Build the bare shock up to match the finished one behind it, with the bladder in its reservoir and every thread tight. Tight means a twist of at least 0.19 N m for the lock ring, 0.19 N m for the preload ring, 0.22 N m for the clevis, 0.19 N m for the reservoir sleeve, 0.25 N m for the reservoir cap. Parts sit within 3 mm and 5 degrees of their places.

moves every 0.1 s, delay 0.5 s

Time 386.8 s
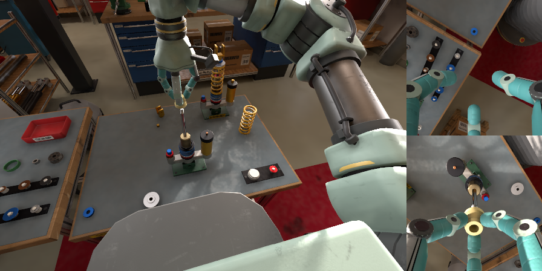C550 R484571342500600500416499445021t500482646i515509646m483510646e551531335 L390559284500600500596500472052t500534647i529483647m471483646e359525225 E487550

R501507498e497509502
R501508498e497509502
R501509498e497509502
R500509499e498505501
R500508499
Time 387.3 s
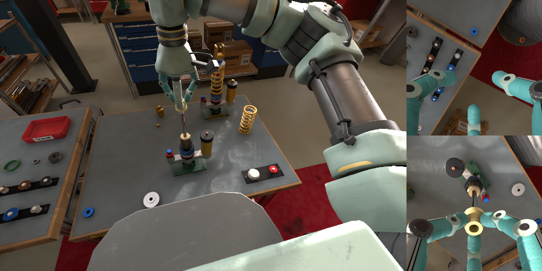C550 R484573342500600499416499445021t500482646i515509646m483510646e552533336 L390559284500600500596500472052t500534647i529483647m471483646e359525225 E487550

R500507499
R501507498
hold
hold
R501501499
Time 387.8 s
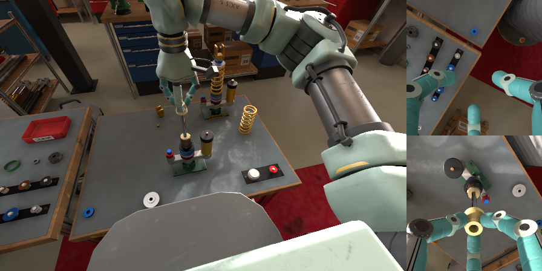C550 R484576341500600500416499445021t500482646i515509646m482510646e552537336 L390559284500600500596500472052t500534647i529483647m471483646e359525225 E487550

Rt500508496i491495496m511495495
hold
hold
hold
hold
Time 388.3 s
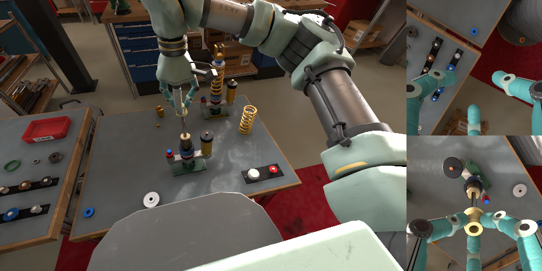C550 R483577341499600500416500445021t500482646i515509646m482510646e552537336 L390559284500600500596500472052t500534647i529483647m471483646e358525226 E487550

R502502500
hold
R501503501
R500504501
R499503500
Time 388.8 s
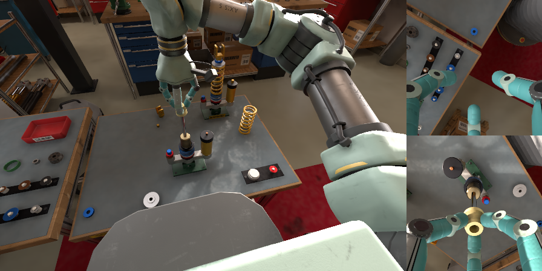C550 R483577341500600500416500445021t500483646i515509646m483510646e551537336 L390559284500600500596500472052t500534647i529483647m471483646e358525225 E487550

R500503498
R501502497
R502501496
R503501497
R504501498
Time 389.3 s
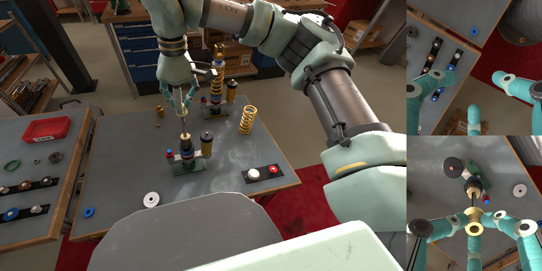C550 R483578342500600499416500445021t500483646i515509646m483510646e551537336 L390559284500600500596500472052t500534647i529483647m471483646e358525226 E487550

R505501500t500508497i490495495m511493494
R504501501
R503500502
R501500502
R500500501
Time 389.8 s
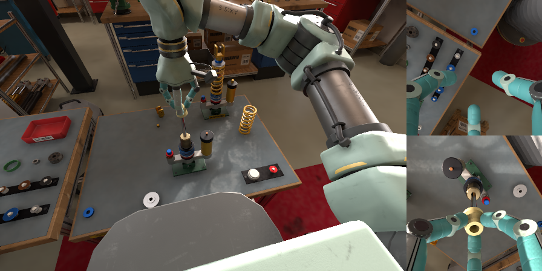C550 R484578341500600500416500446021t500482646i515509646m483510646e552537336 L390559284500600500596500472052t500534647i529483647m471483646e358525225 E487550

R499500500
R500501499
R501501498
Rt500505498i492498497m507495497
hold
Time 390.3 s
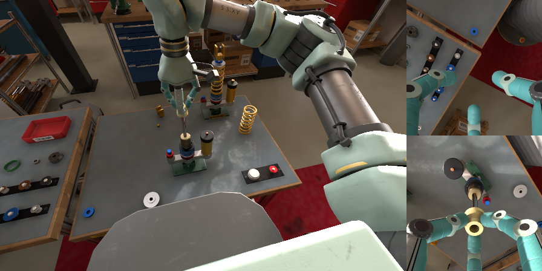C550 R484578342500600499416499445021t500482646i515509646m483510646e552538336 L390559284500600500596500472052t500534647i529483647m471483646e359525225 E487550

hold
Ri493497497
R501501498
hold
Ri493496497m509495496
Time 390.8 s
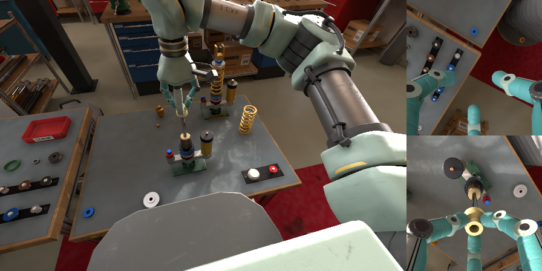C550 R484578342500600500416499445022t500482646i515510646m482510646e552537336 L390559284500600500596500472052t500534647i529483647m471483646e358525225 E487550

Rt500506498
Ri492496496
Rm510495495
hold
Rt500507497i492496496
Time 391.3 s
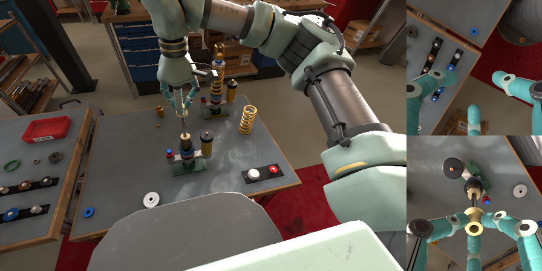C550 R484578341500600500416499446022t500482646i515510646m482510646e552538336 L390559284500600500596500472052t500534647i529483647m471483646e359525225 E487550

R502504499i491496496
R502511499
R502522499i491495496m510494495
R502535499m511494495
R502544499t500508497
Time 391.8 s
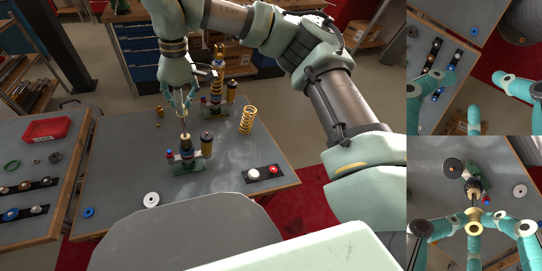C550 R484578341500600500416499445021t500482647i515509646m483510646e552538336 L390559284500600500596500472052t500534647i529483647m471483646e358525225 E487550

R502548499i490495495
R501545500
R500538500
R500530499
R501522499
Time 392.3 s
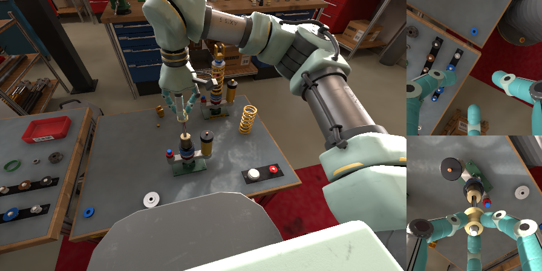C550 R484587341500600500416500445021t500482646i515509646m483510646e553544337 L390559284500600500596500472052t500534647i529483647m471483646e359525225 E487550

R501515499
R501509499
hold
hold
hold
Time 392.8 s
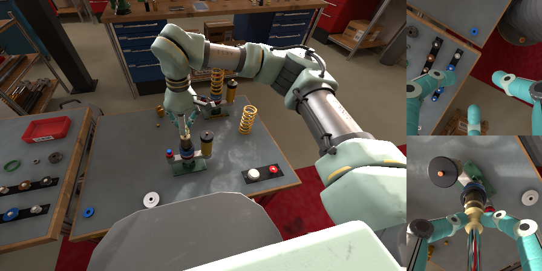C550 R484601341500600500416500445021t500482647i515509646m483510646e553554338 L390559284500600500596500472052t500534647i529483647m471483646e358525225 E487550

Rt500506497i492496496m508495496
Rt500502499i497499499m503498499
Rt500499500i501500500m499500500
Rt500498500i502501500m498501500
Rt500497500i503502500m497502500
Rt500496500i503502500m497502500
Rt500490500i508505500m493504500
Rm495503500
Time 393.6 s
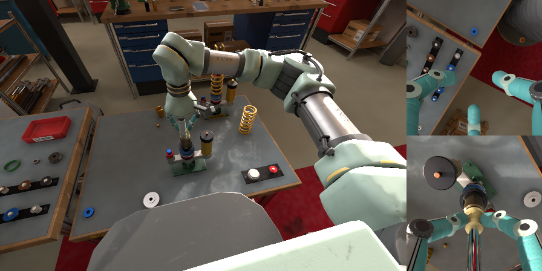C550 R484603341500600500416499445023t500481647i516509646m482510646e553555338 L390559284500600500596500472052t500534647i529483647m471483646e358525225 E487550

Ri506503500m496502500
hold
R502499500
R502490500
R503479500
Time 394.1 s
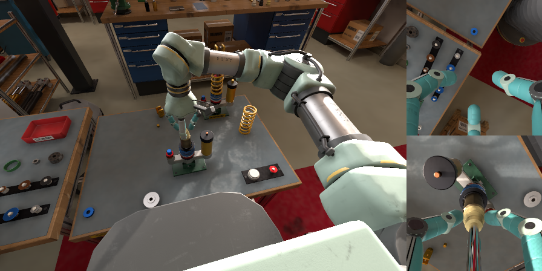C550 R484603341500600500416499445040t500472647i523513646m476514646e553555338 L390559284500600500596500472052t500534647i529483647m471483646e358525225 E487550

R502462500
R501448500
R500439499
R500437498
R504448499
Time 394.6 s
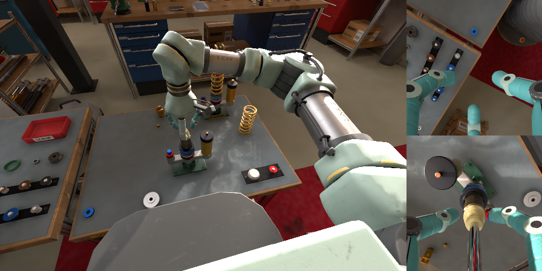C550 R484601342500600500416499445044t500470647i526515646m474515647e553553338 L390559284500600500596500472052t500534647i529483647m471483646e358525225 E487550

R512462500
R528481503
R544496505e539499497
R558509506e554510496
R566519504e561519494
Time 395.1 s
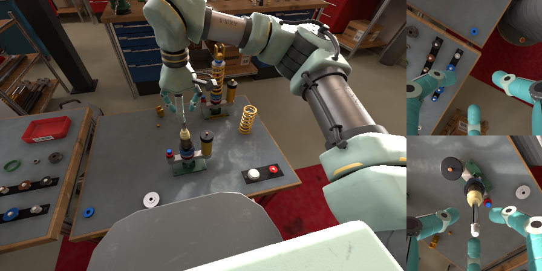C550 R484579342500600500416499445044t500470647i526515646m474515647e552538336 L390559284500600500596500472052t500534647i529483647m471483646e359525225 E487550

R568527502e565521490
R567534499e563525487
R564540496
R561545493
R560548492
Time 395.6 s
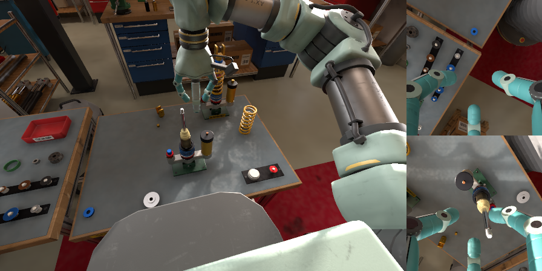C550 R497575343499600500416499445044t500470647i526515646m474515647e562535335 L390559284500600500596500472052t500534647i529483647m471483646e359525225 E487550

R560550492501500500500
R558551492
R556551492
R555552491
R556553489
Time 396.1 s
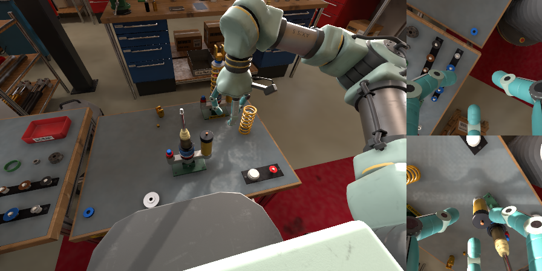C550 R523591343499600500416499445044t500470647i526515646m474515647e591548328 L390559284500600500596500472052t500534647i529483647m471483646e358525225 E487550

R554555489
R552556490
R548557490
R546558489
R543558487
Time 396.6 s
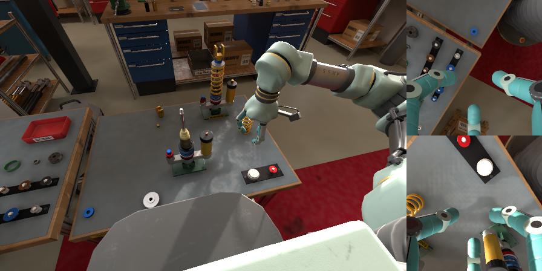C550 R545611340499600500416499445044t500470647i526515646m474515647e611559315 L390559284500600500596500472052t500534647i529483647m471483646e358525225 E487550

R540556486
R531547487
R522535491
R512521494
R505511497
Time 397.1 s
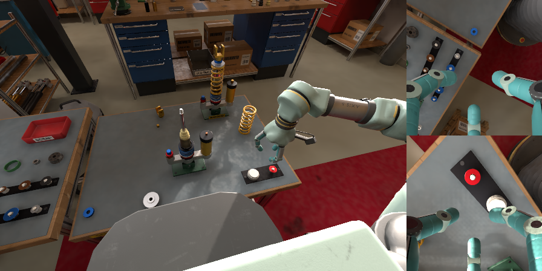C550 R563633336499600500416499445044t500470647i526515646m474515647e624566300 L389559284500600500596500472052t500534647i529483647m471483646e358525226 E487550

hold
hold
hold
hold
hold
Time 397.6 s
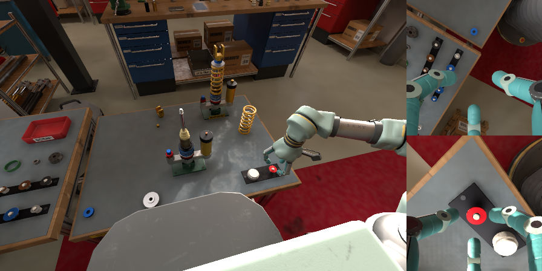C550 R572646333499600500416500445044t500470647i526515646m474515647e627568293 L389559284500600500596500472052t500534647i529483647m471483646e358525226 E487550

hold
hold
R499501500
hold
hold
R500500499
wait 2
R500508499
R499516499
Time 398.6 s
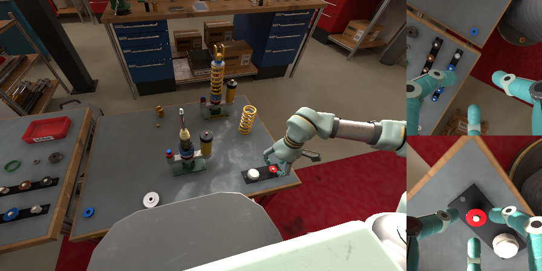C550 R572646333499600500416500445044t500470647i526515646m474515647e627569294 L389559284500600500596500472052t500534647i529483647m471483646e358525226 E487550

R499522499499499500500
R499521499
R500515499
hold
hold
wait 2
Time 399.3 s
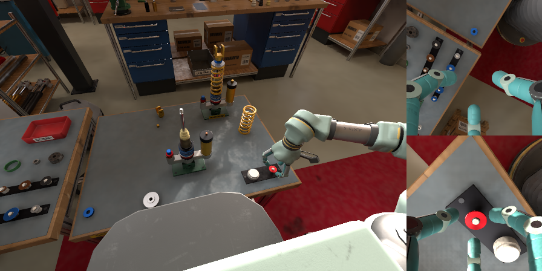C550 R571650333499600500416499445044t500470647i526515646m474515647e626571294 L389559284500600500596500472052t500534647i529483647m471483646e358525226 E487550

R498501499
R496501498
hold
hold
hold
hold
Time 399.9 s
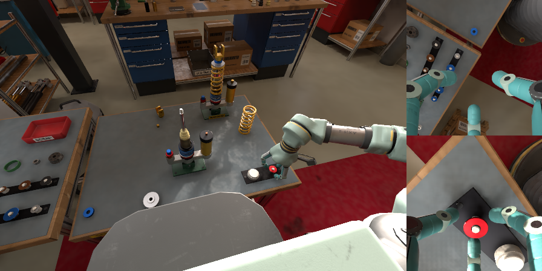C550 R571653333499600500417499445044t500470647i526515646m474515647e626572295 L389559284500600500596500472052t500534647i529483647m471483646e358525226 E487550

Rt500505500i497498500m504498500
Ri496498500
Rt500505500m504498500
Rt500505500i496498500m504498500
Ri496498500m504498500
Rt500502499i498499499m503498499
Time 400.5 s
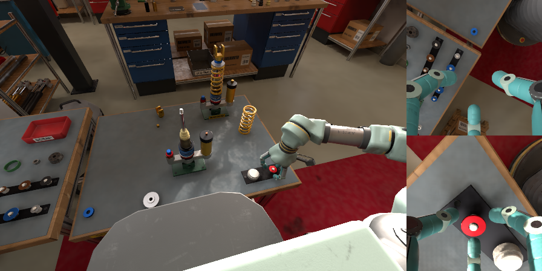C550 R570653333499600500417499445044t500470647i526515646m474515647e626572295 L389559284500600500596500472052t500534647i529483647m471483646e358525226 E487550

Rt500503498i496498498m504498498
Rt500504498m504497498
Rt500504499
R500498500
R500496500
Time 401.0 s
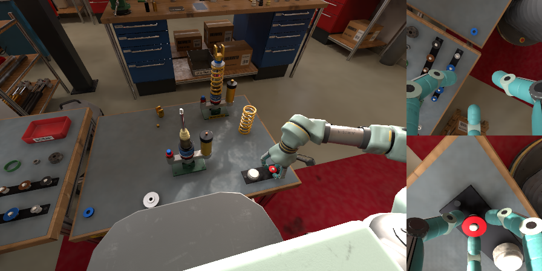C550 R570653333499600500417499445031t500477647i520512646m480512647e626572295 L389559284500600500596500472052t500534647i529483647m471483646e358525226 E487550

R500492500
R500489499
R499483499
R496477500
R490470504
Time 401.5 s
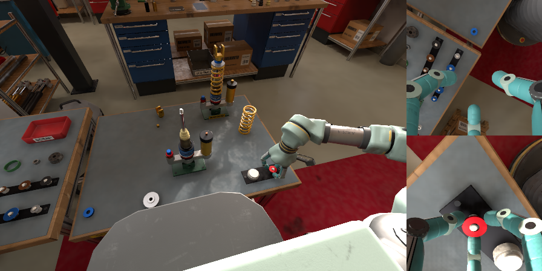C550 R570653333499600500417499445029t500478646i520512646m481511646e626572295 L389559284500600500596500472052t500534647i529483647m471483646e358525226 E487550

R484464507
R479458509
R475455509e487486522
R472455508
R469457508
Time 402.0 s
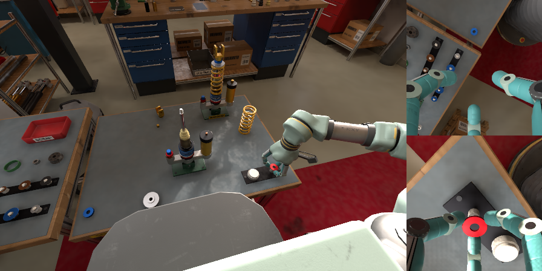C550 R570647333499600500417499445029t500478646i520512646m481511646e626570295 L389559284500600500596500472052t500534647i529483647m471483646e358525226 E487550

R466458508
R465458509
R464459509
R464459508i497497500
R462460507
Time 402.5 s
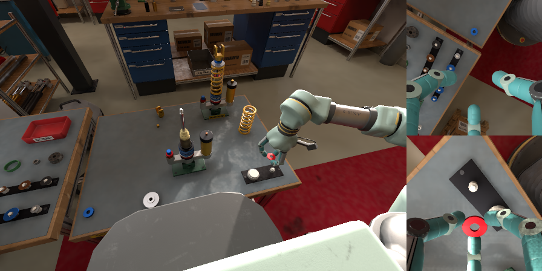C550 R561631336499600500417499445029t500478646i520512646m481511646e622565303 L389559284500600500596500472052t500534647i529483647m471483646e358525226 E487550

R461461507
R461462506
R461463506500501500500
R461464505
R460465505
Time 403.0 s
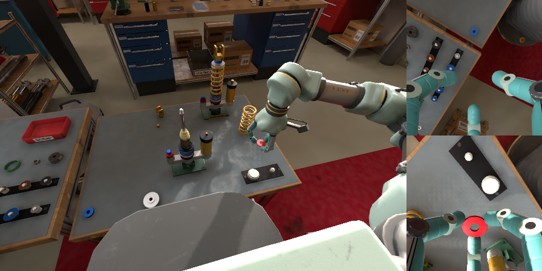C550 R548614340499600500417499445029t500478646i520511646m481511646e612560314 L390559284500600500596500472052t500534647i529483647m471483646e358525225 E487550

R459466504
R458467504
R457468502
R456469501
R454471500
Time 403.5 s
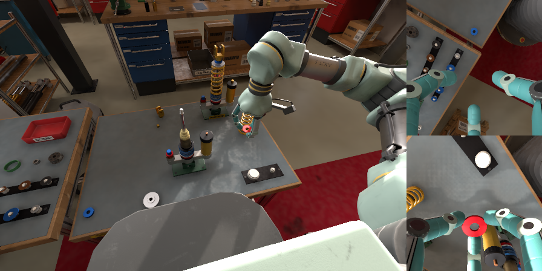C550 R533600343499600500416499445029t500478646i520511647m481511646e598553325 L390559284500600500596500472052t500534647i529483647m471483646e358525225 E487550

R453472500501500500500
R452474500
R452477499
R450480496
R449484493i496498498m503498499
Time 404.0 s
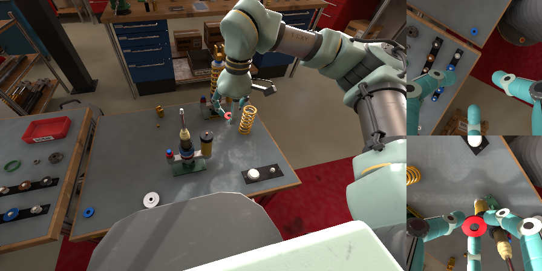C550 R516587344500600500416499445029t500478646i520511647m481511646e581544332 L390559284500600500596500472052t500534647i529483647m471483646e358525225 E487550

R453490491
R460496490
R472502492
R483506494
hold
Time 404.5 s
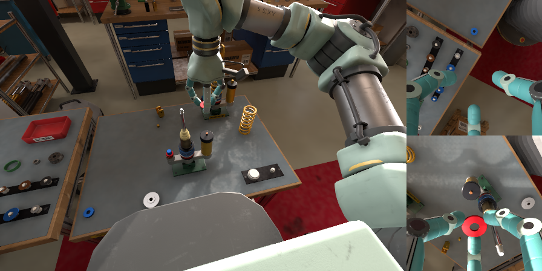C550 R497577344500600500416500445029t500478646i520511647m481511646e562537336 L390559284500600500596500472052t500534647i529483647m471483646e358525225 E487550

hold
hold
hold
hold
hold
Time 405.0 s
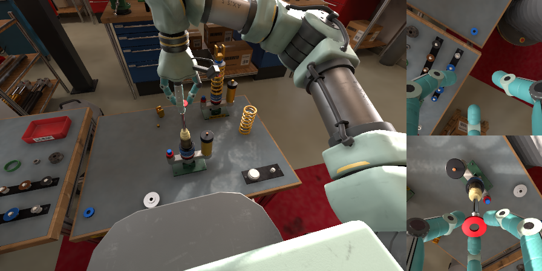C550 R484576342500600500416500445029t500478646i519511646m481511646e551536336 L390559284500600500596500472052t500534647i529483647m471483646e359525225 E487550

R502501499
R503501499
hold
hold
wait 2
R501502499
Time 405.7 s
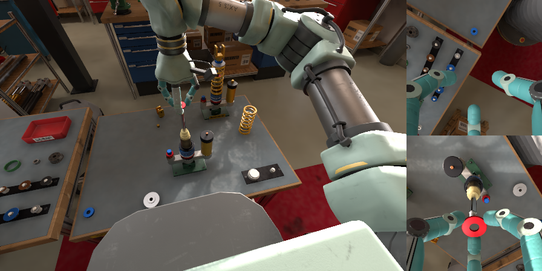C550 R483577341500600500416500445029t500478646i519511646m481511646e551536336 L390559284500600500596500472052t500534647i529483647m471483646e359525225 E487550

R502504500
R503506500
R503507500
R503508500
R503508500
R502508499
R502508499
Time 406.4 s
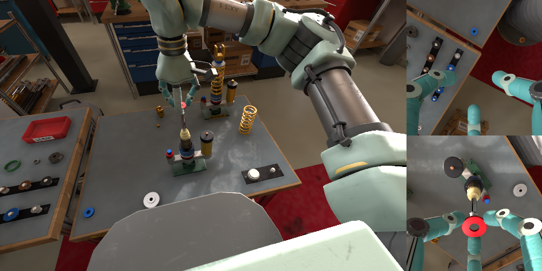C550 R484577342500600500416500445029t500478646i519511646m481511646e552537336 L390559284500600500596500472052t500534647i529483647m471483646e359525225 E487550

R502508499
R502508499
R502508500
R502507499
R502506499t500503499i496499498m503497499
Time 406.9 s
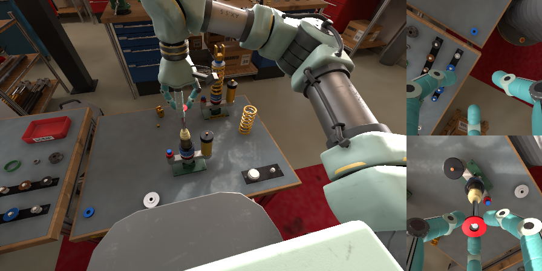C550 R484580342500600500416500445029t500478646i519511646m481511646e552539337 L390559284500600500596500472052t500534647i529483647m471483646e358525225 E487550

R502504499
R502503500
hold
R501502500i498497499m504497498
R501502499
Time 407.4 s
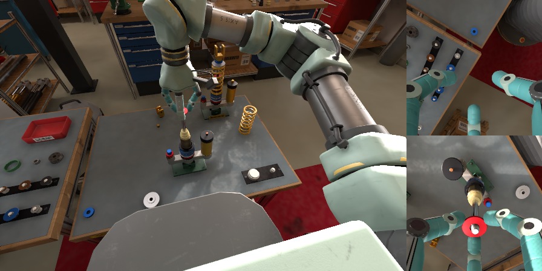C550 R484583342500600500416500445029t500478646i519511646m480512646e553541337 L390559284500600500596500472052t500534647i529483647m471483646e358525225 E487550

R501502499
hold
R502502499
R502502499
hold
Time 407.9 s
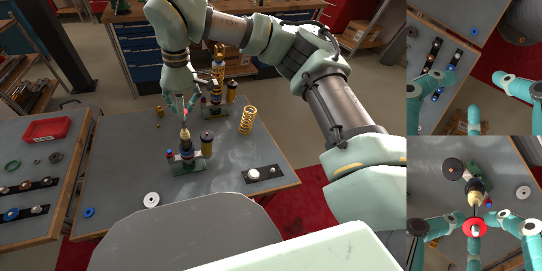C550 R484583342500600500416500445029t500479646i519512646m480511646e553541337 L390559284500600500596500472052t500534647i529483647m471483646e359525225 E487550

R502503499
hold
R501504499
Rm504499499
Rm504499499
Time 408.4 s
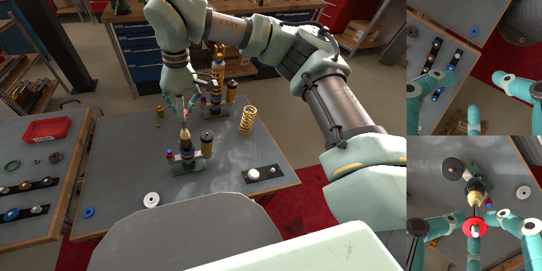C550 R484584342500600500416500445029t500479646i519511646m480511646e553542337 L390559284500600500596500472052t500534647i529483647m471483646e359525225 E487550

Rt500501500
Rt500498501i502501502m500501501
Rt500497501
hold
hold
